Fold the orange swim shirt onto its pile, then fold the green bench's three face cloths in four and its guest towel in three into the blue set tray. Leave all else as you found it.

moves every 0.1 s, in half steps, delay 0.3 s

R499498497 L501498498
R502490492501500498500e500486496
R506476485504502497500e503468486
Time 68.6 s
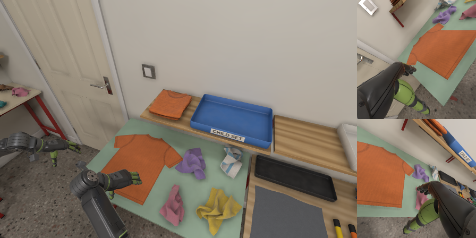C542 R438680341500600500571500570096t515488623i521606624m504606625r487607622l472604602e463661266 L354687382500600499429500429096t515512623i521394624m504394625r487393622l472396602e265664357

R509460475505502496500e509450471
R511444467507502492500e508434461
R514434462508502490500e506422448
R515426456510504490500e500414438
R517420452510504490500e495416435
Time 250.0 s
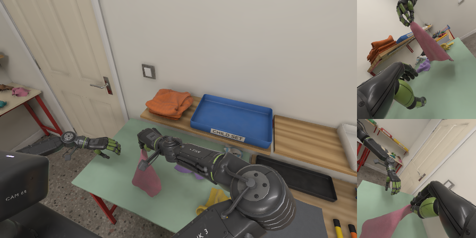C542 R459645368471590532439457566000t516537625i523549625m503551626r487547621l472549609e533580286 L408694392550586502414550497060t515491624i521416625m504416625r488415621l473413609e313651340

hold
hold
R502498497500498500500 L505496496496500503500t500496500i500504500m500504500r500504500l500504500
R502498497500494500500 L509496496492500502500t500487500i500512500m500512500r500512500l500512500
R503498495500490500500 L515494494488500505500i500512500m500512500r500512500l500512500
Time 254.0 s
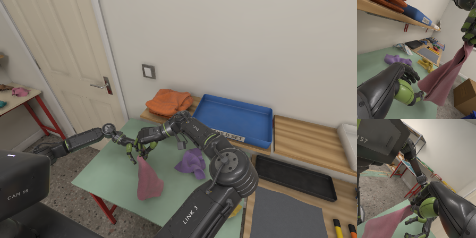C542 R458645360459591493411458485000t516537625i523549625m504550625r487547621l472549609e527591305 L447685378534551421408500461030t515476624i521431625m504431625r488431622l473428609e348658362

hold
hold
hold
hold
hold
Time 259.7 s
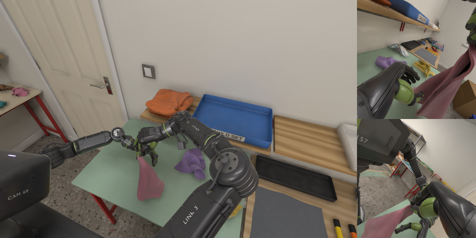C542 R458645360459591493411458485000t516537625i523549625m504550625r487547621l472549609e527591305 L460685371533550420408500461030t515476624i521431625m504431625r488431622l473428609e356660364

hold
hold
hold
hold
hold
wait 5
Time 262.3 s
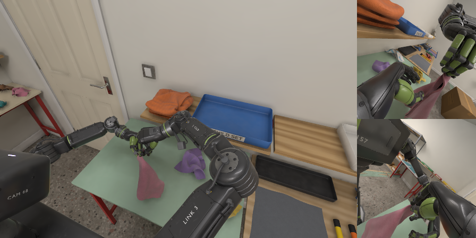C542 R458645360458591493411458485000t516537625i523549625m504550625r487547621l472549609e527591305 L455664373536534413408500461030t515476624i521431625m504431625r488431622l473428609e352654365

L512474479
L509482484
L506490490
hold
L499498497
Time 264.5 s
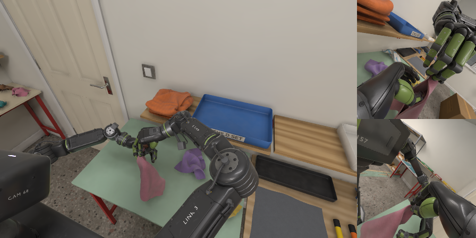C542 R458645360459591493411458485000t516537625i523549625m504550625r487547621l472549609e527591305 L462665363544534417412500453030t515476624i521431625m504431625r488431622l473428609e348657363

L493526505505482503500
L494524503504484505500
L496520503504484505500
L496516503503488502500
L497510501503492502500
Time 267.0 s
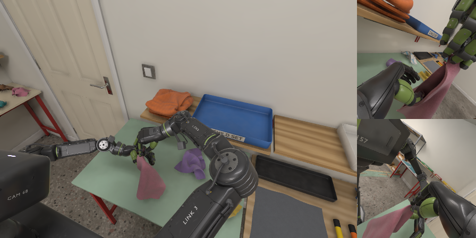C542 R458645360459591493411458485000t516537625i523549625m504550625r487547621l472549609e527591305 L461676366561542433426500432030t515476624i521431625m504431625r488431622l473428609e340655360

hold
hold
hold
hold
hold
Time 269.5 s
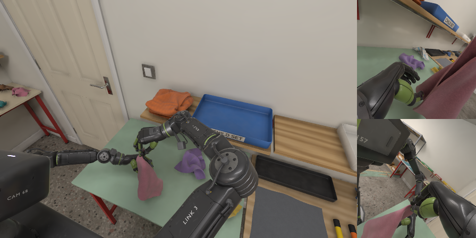C542 R458645360459591493411458485000t516537625i523549625m504550625r487547621l472549609e527591305 L457697370566550444435500424030t515476624i521431625m504431625r488431622l473428609e338659357

hold
hold
hold
hold
hold
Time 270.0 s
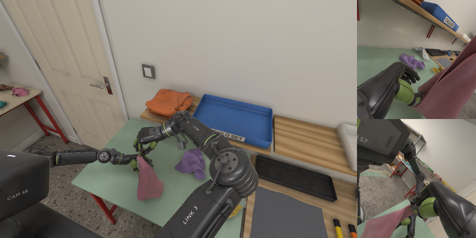C542 R458645360459591493411458485000t516537625i523549625m504550625r487547621l472549609e527591305 L457697370566550444435500424030t515476624i521431625m504431625r488431622l473428609e338659357

hold
hold
hold
hold
hold
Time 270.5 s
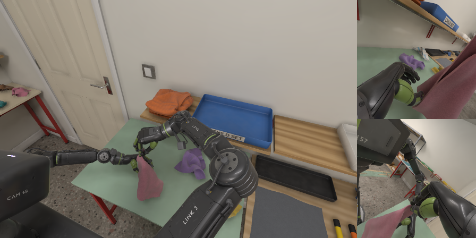C542 R458645360459591493411458485000t516537625i523549625m504550625r487547621l472549609e527591305 L457697370566550444435500424030t515476624i521431625m504431625r488431622l473428609e338659357

hold
hold
hold
L495498504500506500500
L490498510500512500500
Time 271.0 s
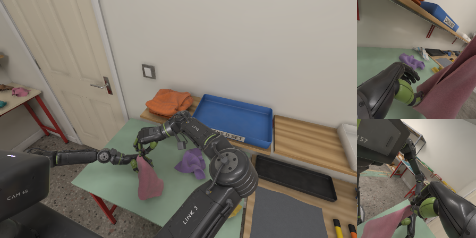C542 R458645360459591493411458485000t516537625i523549625m504550625r487547621l472549609e527591305 L457697370566550444435500424030t515476624i521431625m504431625r488431622l473428609e338659357

L486498517500518500500
L481496522500524500500
L479496521500526500500
L478496515500526500500
L476496505500526500500
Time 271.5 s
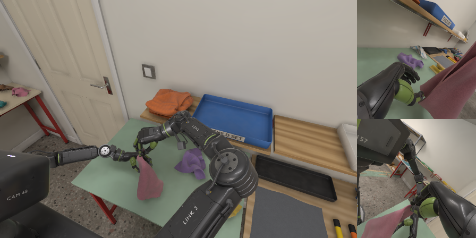C542 R458645360459591493410458485000t516537625i523549625m504550625r487547621l472549609e527591305 L453697374557550435424500435030t515476624i521431625m504431625r488431622l473428609e340663356

L474496497500524500500
L476496489500524500500
L480498482500524500500
L488498477500518500500
L492498477500512500500e503494506
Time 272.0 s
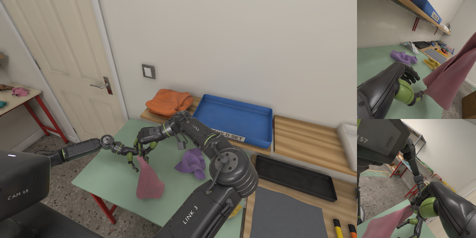C542 R458645360459591493410458485000t516537625i523549625m504550625r487547621l472549609e527591305 L446697374540550423411500454030t515476624i521431625m504431625r488431622l473428609e344663357

L497498485500508500500
hold
hold
L499498497
hold
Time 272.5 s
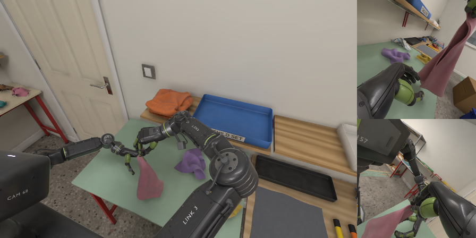C542 R458645360459591493411458485000t516537625i523549625m504550625r487547621l472549609e527591305 L444697371533550420408500462030t515476624i521431625m504431625r488431622l473428609e345663358

hold
hold
hold
L502500492500504500500
L505502487500508500500
L507504483500514500500
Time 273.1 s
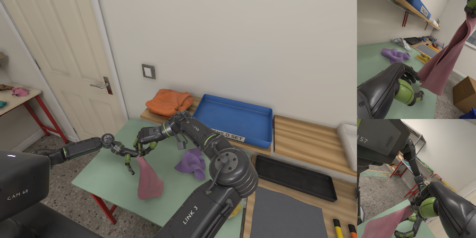C542 R458645360459591493411458485000t516537625i523549625m504550625r487547621l472549609e527591305 L444697370533550420408500462030t515476624i521431625m504431625r488431622l473428609e344663358

L508506482500516500500
L508504477500514500500
L505500475502512501500
L501498473502510501500
L500498475500508500500
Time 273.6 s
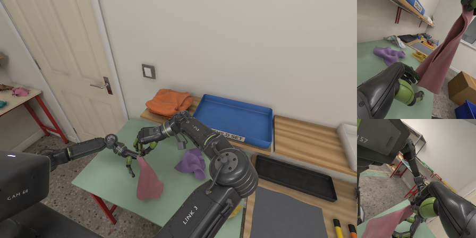C542 R458645360459591493411458485000t516537625i523549625m504550625r487547621l472549609e527591305 L446698366523550416404500473030t515476624i521431625m504431625r488431622l473428609e349664359

L500500479500506500500
L502500485500504500500
L500498491
hold
hold
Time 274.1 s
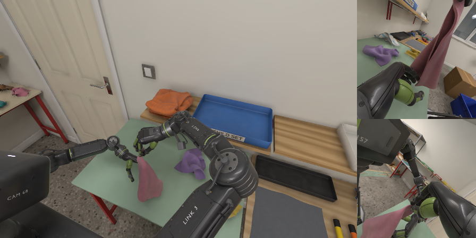C542 R458645360459591493411458485000t516537625i523549625m504550625r487547621l472549609e527591305 L446699361518550415402500479030t515476624i521431625m504431625r488431622l473428609e350664359

hold
hold
hold
hold
hold
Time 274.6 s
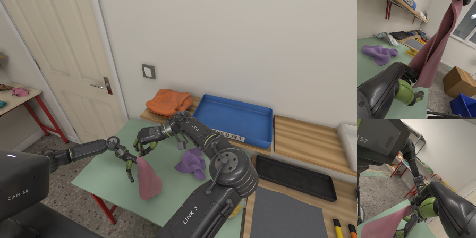C542 R458645360459591493411458485000t516537625i523549625m504550625r487547621l472549609e527591305 L446698361518550415402500479030t515476624i521431625m504431625r488431622l473428609e349664359

hold
hold
hold
hold
hold
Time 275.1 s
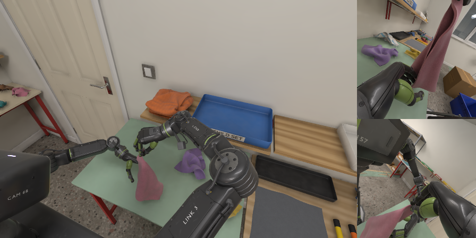C542 R458645360459591493411458485000t516537625i523549625m504550625r487547621l472549609e527591305 L446698361518550415402500479030t515476624i521431625m504431625r488431622l473428609e349664359

hold
hold
hold
hold
hold
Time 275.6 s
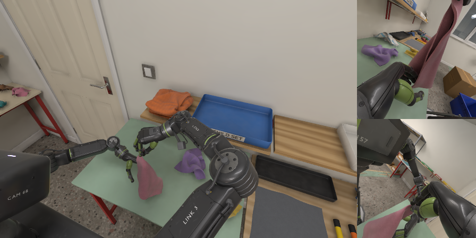C542 R458645360459591493411458485000t516537625i523549625m504550625r487547621l472549609e527591305 L446698361518550415402500479030t515476624i521431625m504431625r488431622l473428609e349664359

hold
hold
hold
hold
hold
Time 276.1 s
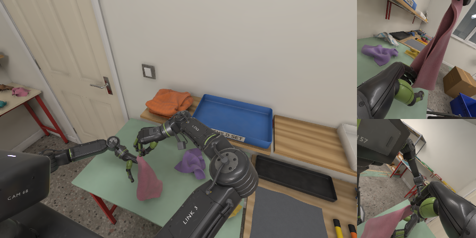C542 R458645360459591493411458485000t516537625i523549625m504550625r487547621l472549609e527591305 L446698361518550415402500479030t515476624i521431625m504431625r488431622l473428609e349664359

hold
hold
hold
hold
hold
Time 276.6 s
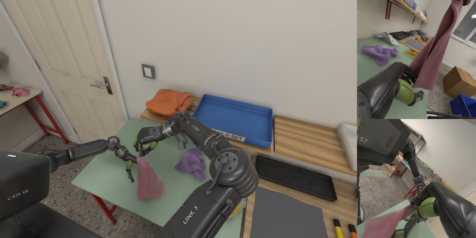C542 R458645360459591493411458485000t516537625i523549625m504550625r487547621l472549609e527591305 L446698361518550415402500479030t515476624i521431625m504431625r488431622l473428609e349664359

hold
hold
hold
hold
hold
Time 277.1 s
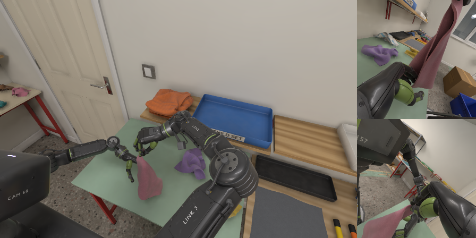C542 R458645360459591493411458485000t516537625i523549625m504550625r487547621l472549609e527591305 L446698361518550415402500479030t515476624i521431625m504431625r488431622l473428609e349664359

hold
hold
hold
hold
hold
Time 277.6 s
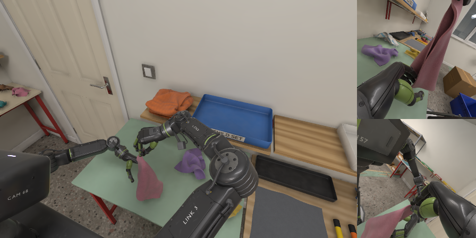C542 R458645360459591493411458485000t516537625i523549625m504550625r487547621l472549609e527591305 L446698361518550415402500479030t515476624i521431625m504431625r488431622l473428609e349664359

hold
hold
hold
hold
L502500497t500496500i500504500m500505500r500505500l500505500
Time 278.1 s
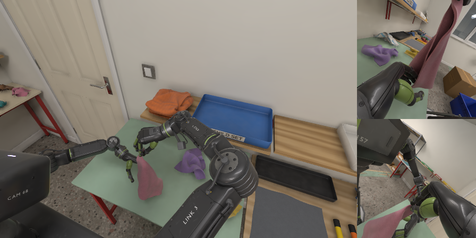C542 R458645360459591493411458485000t516537625i523549625m504550625r487547621l472549609e527591305 L446698361518550415402500479030t515476624i521431625m504431625r488431622l473428609e349664359

L506500494
L508502493t500496500i500504500m500505500r500505500l500505500
L507502495t500497500i500504500m500505500r500505500l500505500
L506502494t500497500i500504500m500505500r500505500l500505500
L506500494t499497500i500504500m500505500r500505500l500506500
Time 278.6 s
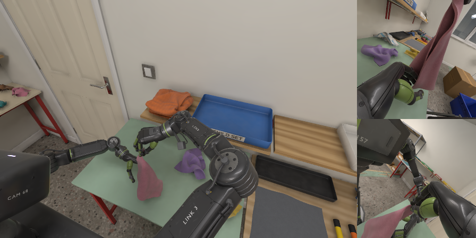C542 R458645360459591493411458485000t516537625i523549625m504550625r487547621l472549609e527591305 L447699360518550415402500479022t515472624i521435625m504436625r488435622l473433609e350665359

Lt499497500i500504500m500505500r500505500l500506500
L502498497t500496500i500504500m500505500r500505500l500506500
Lt500496500i500504500m500505500r500505500l500506500
Lt500496500i500504500m500505500r500505500l500506500
Lt500496500i500505500m500505500r500505500l500506500
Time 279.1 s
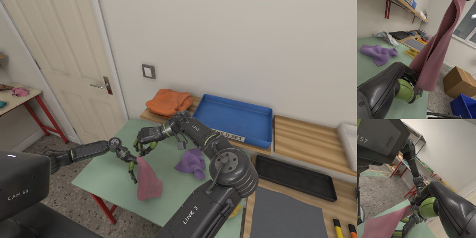C542 R458645360459591493411458485000t516537625i523549625m504550625r487547621l472549609e527591305 L448699359518550415402500479009t515467624i521442625m504444625r488444622l472443610e351665359

Lt500496500i500505500m500506500r500505500l500505500
Lt500495500i499506500m500506500r500505500
Lt500493500i499507499m500505499
Lt500497499i500508498
Lt501486496i499508497m500505497
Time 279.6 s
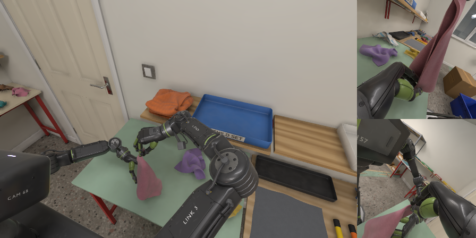C542 R458645360459591493411458485000t516537625i523549625m504550625r487547621l472549609e527591305 L448699359518550415402500479004t515466625i522446626m504450627r488451622l472450610e351665359

Lt502478493i499512496m500507496
Lt503472490i498514494m501509495
hold
hold
hold
hold
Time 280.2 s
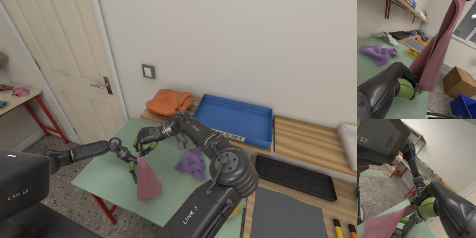C542 R458645360459591493411458485000t516537625i523549625m504550625r487547621l472549609e527591305 L448699359518550415402500479000t515465625i522448626m504451627r488453622l472451610e351665359

hold
hold
hold
hold
hold
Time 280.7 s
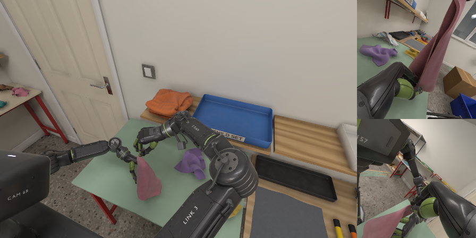C542 R458645360459591493411458485000t516537625i523549625m504550625r487547621l472549609e527591305 L448699359518550415402500479000t515464625i522448626m504451627r488453622l472451610e351665359

hold
hold
hold
hold
Re511524501
Re522548501
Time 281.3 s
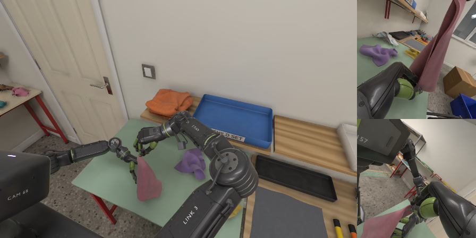C542 R458645360459591493411458485000t516537625i523549625m504550625r487547621l472549609e527591305 L448699359518550415402500479000t515464625i522448626m504451627r488453622l472451610e351665359

Re524558502
Re520554502
Re517558503
Re513562505
Re509562505
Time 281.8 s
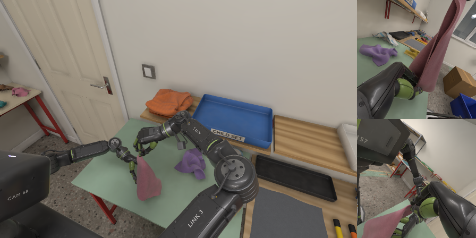C542 R458645360459591493410458485000t516537625i523549625m504550625r487547621l472549609e532602304 L448699359518550415402500479000t515464625i522448626m504451627r488453622l472451610e351665359

Re504558505
Re502562505
R499496497e498558508
Re492558510 Le502506501
Re488564509
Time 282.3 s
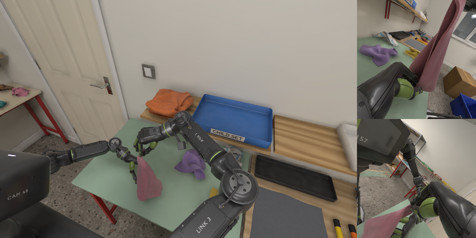C542 R459645360459591493410458485000t516537625i523549625m504550625r487547621l472549609e534618305 L448700359518550415402500479000t515464625i522448626m504451627r488453622l472451610e351665359

Re482560513
Re481558510
Re475558511
Re470558513
R499496497e464556515
